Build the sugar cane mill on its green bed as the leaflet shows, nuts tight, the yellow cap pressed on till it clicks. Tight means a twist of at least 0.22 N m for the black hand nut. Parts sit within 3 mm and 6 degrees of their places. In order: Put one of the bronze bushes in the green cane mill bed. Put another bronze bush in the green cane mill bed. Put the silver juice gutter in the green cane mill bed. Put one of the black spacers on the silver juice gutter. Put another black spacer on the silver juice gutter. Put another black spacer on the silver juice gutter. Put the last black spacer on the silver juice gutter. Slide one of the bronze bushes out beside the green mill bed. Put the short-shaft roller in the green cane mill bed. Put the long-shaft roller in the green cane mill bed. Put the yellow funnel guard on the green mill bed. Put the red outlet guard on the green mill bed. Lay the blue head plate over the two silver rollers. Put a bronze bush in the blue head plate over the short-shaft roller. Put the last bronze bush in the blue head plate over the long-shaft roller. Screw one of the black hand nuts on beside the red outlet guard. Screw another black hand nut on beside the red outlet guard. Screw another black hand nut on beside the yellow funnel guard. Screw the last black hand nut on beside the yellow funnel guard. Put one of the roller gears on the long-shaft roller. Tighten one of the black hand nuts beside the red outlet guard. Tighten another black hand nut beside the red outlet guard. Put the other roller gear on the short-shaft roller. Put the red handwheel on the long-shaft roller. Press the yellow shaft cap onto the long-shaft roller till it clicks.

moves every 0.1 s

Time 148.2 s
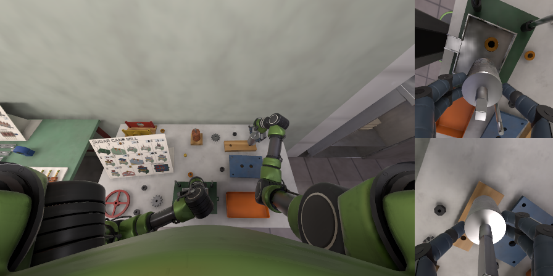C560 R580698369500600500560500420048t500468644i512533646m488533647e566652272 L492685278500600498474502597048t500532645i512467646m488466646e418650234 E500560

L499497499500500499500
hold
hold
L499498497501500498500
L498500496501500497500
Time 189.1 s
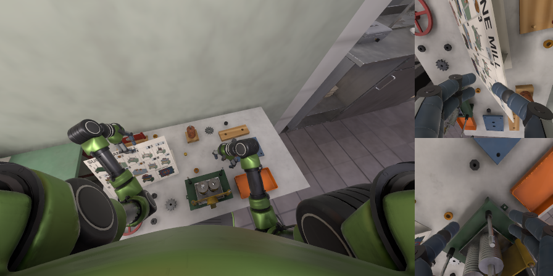C560 R526683319498600498589500454071t500455645i512544647m488544647e562655233 L404663332523597492498508600023t500521645i512480647m488480647e436654261 E500560

L448502543502492507500
L449508542502492508500
L453521538502492507500
L457534535502493507500
L461544532502494506500
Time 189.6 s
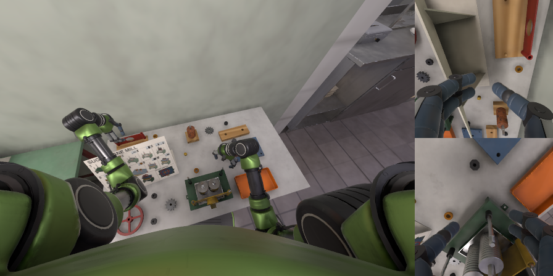C560 R526683319498600498589500454071t500455645i512544647m488544647e562655233 L384668349515599496486506599023t500521645i512480647m488480647e426649273 E500560

L463548531502494506500
L463549531502494506500
L463549531502494507500
L463549531502494507500
L463549531502494507500
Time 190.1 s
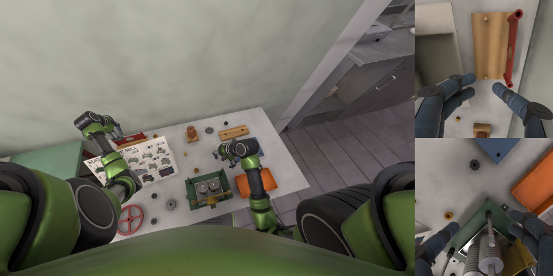C560 R526683319498600498589500454071t500455645i512544647m488544647e562655233 L368688362508600498478504597024t500521645i512480647m488480647e420645279 E500560

L464549530502494506500
L465547529501494506500
L470540524501495505500
L477531519501496505500
L487519511
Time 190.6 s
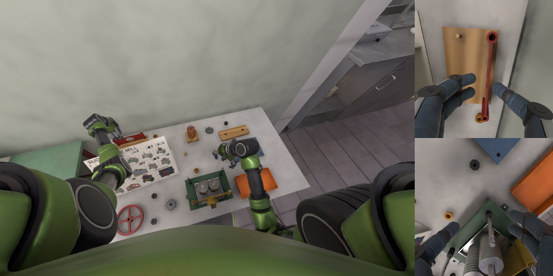C560 R526683319499600498589500454071t500455645i512544647m488544647e562655232 L354705374502600499470501596024t500521645i512480647m488480647e412635290 E500560

hold
hold
hold
hold
hold
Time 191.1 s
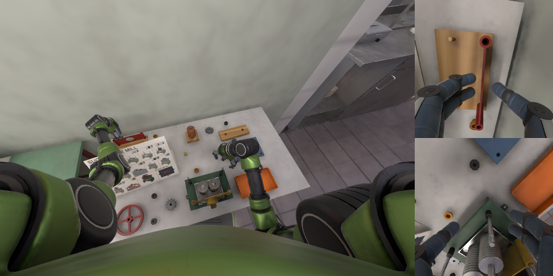C560 R526683319499600498589500454071t500455645i512544647m488544647e562655232 L352708375500600500469500595024t500521645i512480647m488480647e410634292 E500560

hold
L501499500
L502499500
hold
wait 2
L503508499500499500500
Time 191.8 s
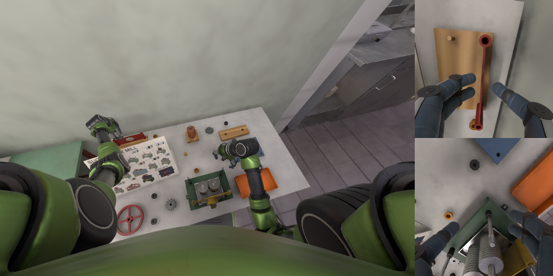C560 R526683319499600498589500454071t500455645i512544647m488544647e562655232 L352708375500600500469500595024t500521645i512480647m488480647e410633292 E500560

L504516498
L504522498
L503522498500499500500
L501518499
L501513499
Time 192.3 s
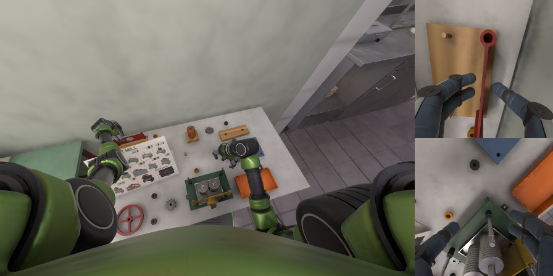C560 R526683319499600498589500454071t500455645i512544647m488544647e562655232 L353717375500600500468500595024t500521645i512480647m488480647e409632294 E500560

L501507499
hold
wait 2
Lt500496500i500504500m500505500
Lt500495500i500505500m500506500
hold
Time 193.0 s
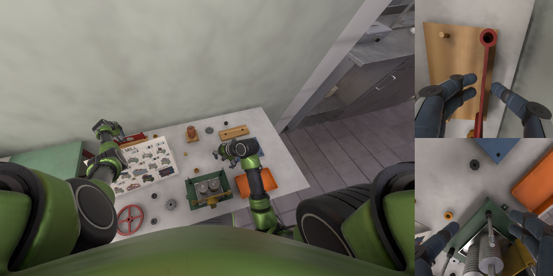C560 R526683319499600498589500454071t500455645i512544647m488544647e562655232 L353718375500600500468500595018t500518645i512483647m488483647e409631295 E500560

Lt500495500i500505500m500506500
Lt500495500i500505500m500506500
Li500505500m500506500
Lt500495500i500505500m500506500
Lt500495500i500505500m500506499
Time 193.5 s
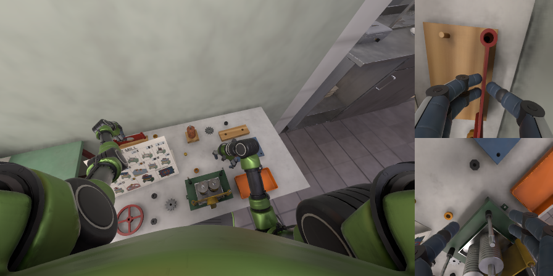C560 R526683319499600498589500454071t500455645i512544647m488544647e562655232 L353718375500600500468500595004t500512645i512489647m488491647e409631295 E500560

Lt500495500i500505500m500501499
L501499499t500501500i500505500
Lt500488494i500509496m500511495
Lt500477486i500518490m500522490
Lt500468478i500525485m500527485
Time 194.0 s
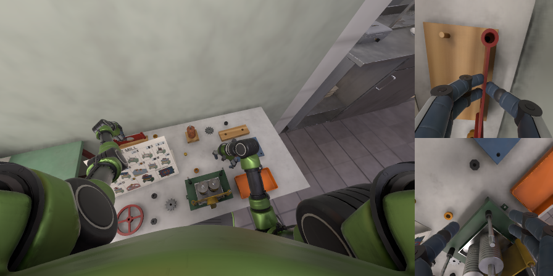C560 R526683319499600498589500454071t500455645i512544647m488544647e562655232 L353718375500600500468500595000t500509645i512493647m488493646e409631295 E500560

Li500524486
Lt500470480
Lt500471481
Li500524486
hold
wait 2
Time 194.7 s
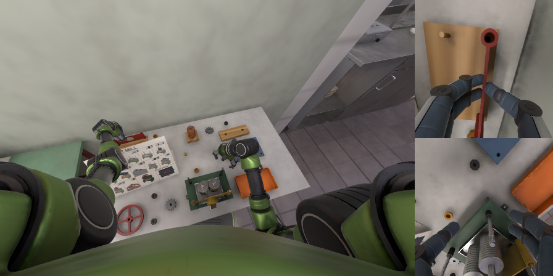C560 R526683319499600498589500454071t500455645i512544647m488544647e562655232 L353718375500600500468500595000t500508644i512493646m488493646e409630295 E500560

hold
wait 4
L500497499501500497500
L500495499502500494500
L500491499
L501486499
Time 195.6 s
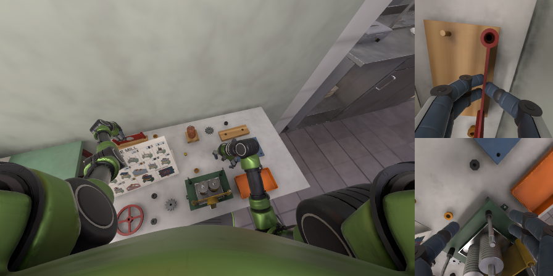C560 R526683319499600498589500454071t500455645i512544647m488544647e562655232 L353718375505600501468501595000t500508644i512493646m488493646e407629295 E500560

L501481499501500500500
L501476498
L501473498
L501469499
L501471499
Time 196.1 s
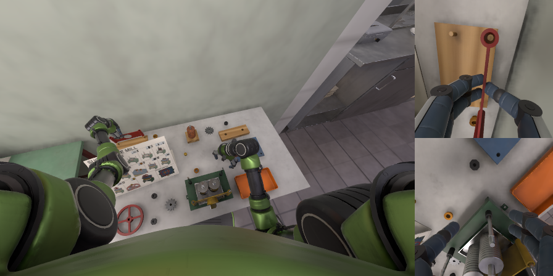C560 R526683319498600498589500454071t500455645i512544647m488544647e562655232 L353709375505600502468500595000t500508644i512493646m488493646e410633292 E500560

L501473499
L501482499
hold
L501495499
hold
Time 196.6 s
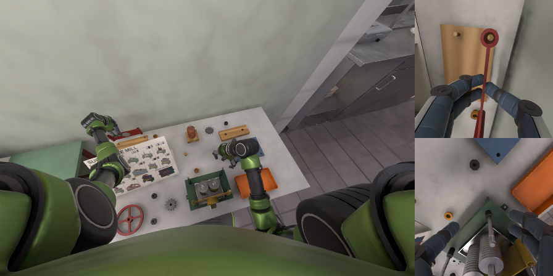C560 R526683319499600498589500454071t500455645i512544647m488544647e562655232 L353703375505600501468500595000t500508644i512493646m488493646e411634291 E500560

hold
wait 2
L505487491
L510477482500499499500
L515465473i500524485
L518459467
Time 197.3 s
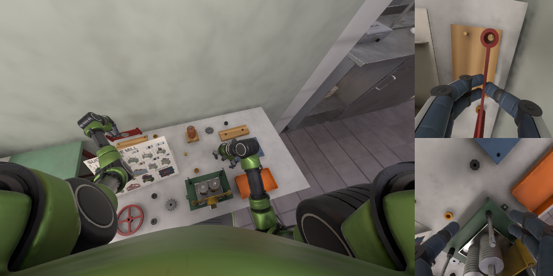C560 R526683319499600498589500454071t500455645i512544647m488544647e562655232 L356696370505600502467500595000t500508644i512494646m488493646e414638286 E500560

L519455464500499500500
L520454463501499501500
L520453463502498502500
L521453463503499502500
L521453463503499503500
